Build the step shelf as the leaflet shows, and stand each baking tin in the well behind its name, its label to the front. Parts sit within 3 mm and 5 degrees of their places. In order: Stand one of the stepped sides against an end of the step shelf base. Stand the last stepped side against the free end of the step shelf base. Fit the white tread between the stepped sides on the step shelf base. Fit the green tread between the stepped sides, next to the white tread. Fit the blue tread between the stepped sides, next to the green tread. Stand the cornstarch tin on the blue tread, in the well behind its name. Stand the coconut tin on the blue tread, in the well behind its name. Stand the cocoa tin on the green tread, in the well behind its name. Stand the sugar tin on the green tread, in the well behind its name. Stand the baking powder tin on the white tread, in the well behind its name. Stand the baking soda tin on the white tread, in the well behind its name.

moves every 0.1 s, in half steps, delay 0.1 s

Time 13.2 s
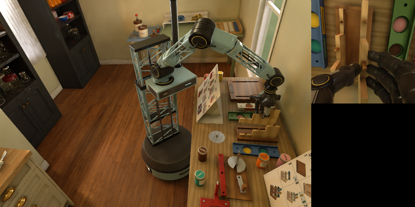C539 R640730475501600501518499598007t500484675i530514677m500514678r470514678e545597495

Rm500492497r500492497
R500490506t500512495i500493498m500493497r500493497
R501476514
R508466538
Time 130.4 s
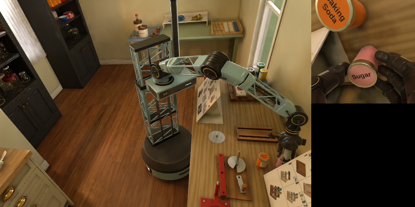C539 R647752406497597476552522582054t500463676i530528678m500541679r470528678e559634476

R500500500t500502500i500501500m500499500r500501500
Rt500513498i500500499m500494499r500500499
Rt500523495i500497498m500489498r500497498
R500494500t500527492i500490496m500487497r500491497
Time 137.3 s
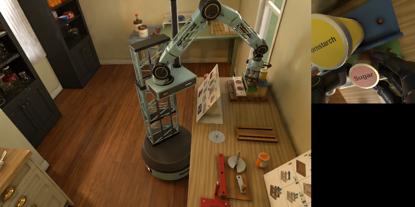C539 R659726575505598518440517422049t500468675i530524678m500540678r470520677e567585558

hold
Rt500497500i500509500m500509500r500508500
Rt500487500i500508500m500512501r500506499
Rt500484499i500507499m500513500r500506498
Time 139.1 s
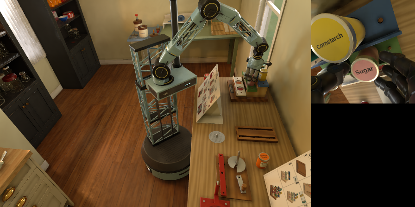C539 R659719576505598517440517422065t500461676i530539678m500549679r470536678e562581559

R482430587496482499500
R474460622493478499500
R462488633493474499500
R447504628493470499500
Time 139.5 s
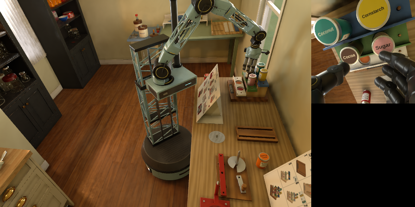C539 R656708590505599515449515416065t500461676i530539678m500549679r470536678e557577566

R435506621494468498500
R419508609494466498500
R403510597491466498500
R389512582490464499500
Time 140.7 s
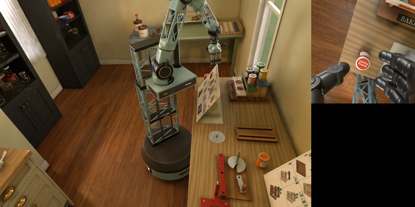C539 R593718633501600501513501401065t500461676i530539678m500549679r470536678e531564584

R473580495499492502500
R495560496
R498538499e534518510
R499516502e516508503
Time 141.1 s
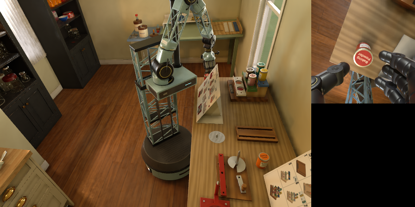C539 R585735632499600500520500402065t500461676i530539678m500549679r470536678e540569589

Re506502500
hold
hold
R500506500t500496500i500502500m500492500r500505501
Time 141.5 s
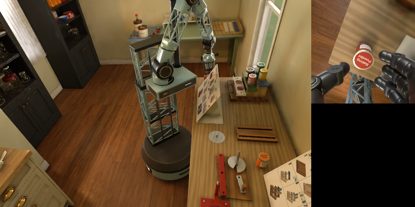C539 R585736632500600500520500402065t500461676i530539678m500549679r470536678e541569589

R500512500t500492500i500506500m500495500r500508501
R502518501t500490500i500508500m500499500r500510500
R502520501i500506500
R499534502
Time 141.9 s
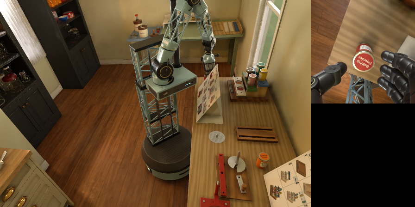C539 R585739632500600500520500402070t500453676i530545678m500546679r470545678e543571591

R499550502t500498500
R499556502
R502548501
R501534498
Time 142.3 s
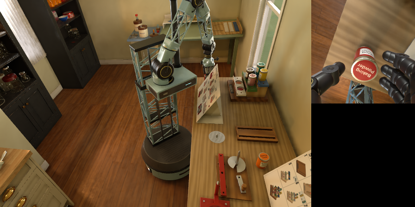C539 R585749633499600500520500402072t500451676i530546678m500547678r470547678e549575595

R500524497
hold
hold
R500498500
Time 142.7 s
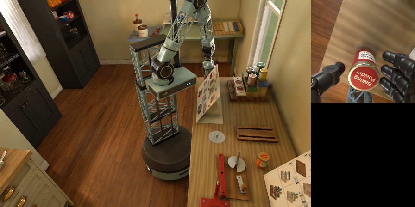C539 R585753632500600500520500402072t500451676i530546678m500547678r470547678e553578598

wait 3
Rt500502500i500498500m500498500r500498500
R499496502t500505500i500495500m500494500r500495500
Rt500509500i500491500m500491500r500491500
Rt500511500i500489500m500489500r500489500
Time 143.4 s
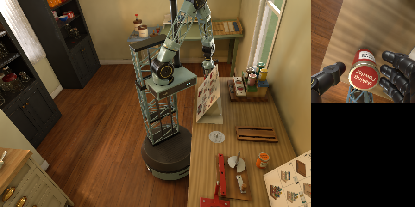C539 R585752633500600500520500402064t500455676i530542678m500542679r470543678e552578598

Rt500512500i500488500m500488500r500488500
Rt500512500i500488500m500498500r500488500
Rt500508500i500488500m500502500r500488500
Rt500499500i500488500r500488500
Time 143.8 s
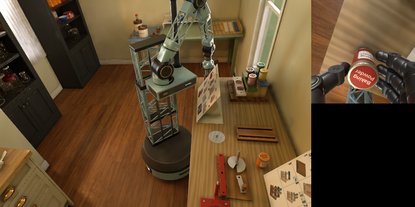C539 R585752633500600500520500402051t500465676i530528678m500538679r470529678e552578598

Ri500488500m500500499r500488500
Rt500506498i500499499m500494498r500500499
Rt500518495i500499498m500490498r500499498
Rt500528492i500496497m500487498r500496497
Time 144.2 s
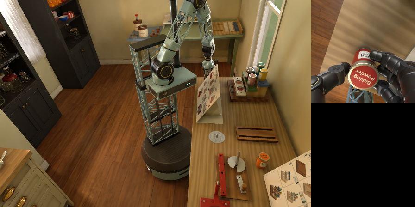C539 R585752633500600500520500402050t500464676i530521678m500537678r470522678e552578598

R500492500t500526491i500492496m500486497r500492497
R500486500t500524492i500490496m500482496r500491497
R500474500m500481496r500490497
R498462499i500490497m500480496
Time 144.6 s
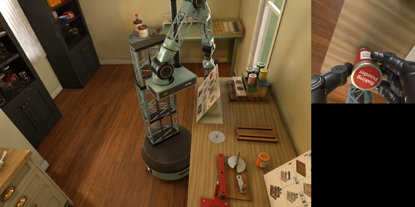C539 R585751633500600500520500402047t500469675i530522677m500540678r470523677e551577598

R498444499
R496434499
R498438499
R501454498
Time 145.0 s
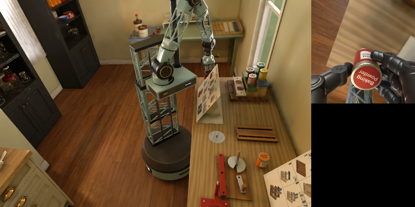C539 R585738632500600500520500402047t500469675i530522677m500540678r470523677e542570591

R503476500
R500492500
hold
hold
R502478501500496500500
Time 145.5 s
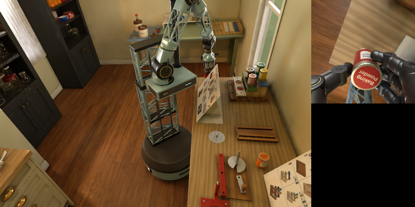C539 R585735632500600500520500402047t500469675i530522677m500540678r470523677e540569590

R503454503500490500500
R503420500498484499500
R497402497498478499500e432466453
R501400496500476500500e432470451
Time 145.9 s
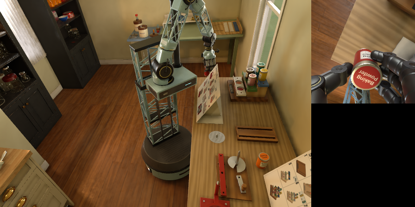C539 R585727633500600500526500403047t500469675i530522677m500540678r470523677e534566586

R502410494500474500500e440476460
R504418495500474500500e445482469
R506424492500472500500e452484473
R513432485500468500500e460488477
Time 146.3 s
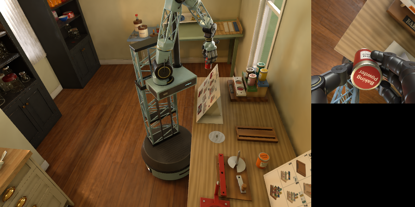C539 R586706632501600500545499411047t500469675i530522677m500540678r470523677e518560576

R520440480500464500500
R522442480500464500500
R527442473498456499500
R538442464498444499500
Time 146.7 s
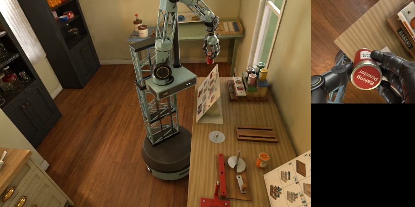C539 R590694628502600500566499425047t500469675i530522677m500540678r470523677e510558573

R546448455497434497500
R551460451497430497500
R552472450497428497500
R554480448497426497500
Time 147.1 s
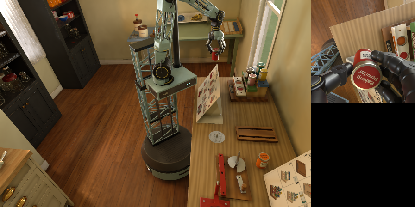C539 R598685620503600500590497456047t500469675i530522677m500540678r470523677e508557572

R555486447497426497500
R552488444495426496500
R550492443495428496500
R552498441495426496500
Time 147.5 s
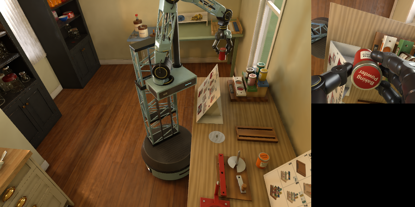C539 R609682609505600500600495507047t500469675i530522677m500540678r470523677e512558569

R554502441495426496500
R557510441495424496500t500522493i500491498m500480495
R560512444495422496500
R559524442494422495500
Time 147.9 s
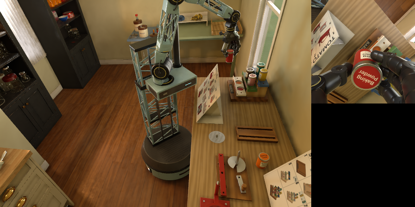C539 R620683598507600501583494556047t500469675i530522677m500540678r470523677e518559565

R559534442494422495500
R555550444494420495500
R556564445494420495500
R549586447492424494500
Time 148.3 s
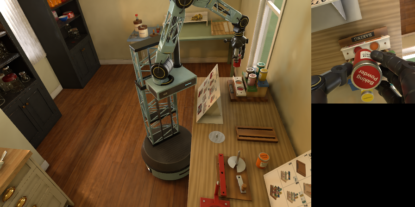C539 R633691585509600502533495594047t500469675i530522678m500539678r470523677e533565554

R539608457492428494500
R526622472494438495500
R514626486495452496500
R507614495495468496500
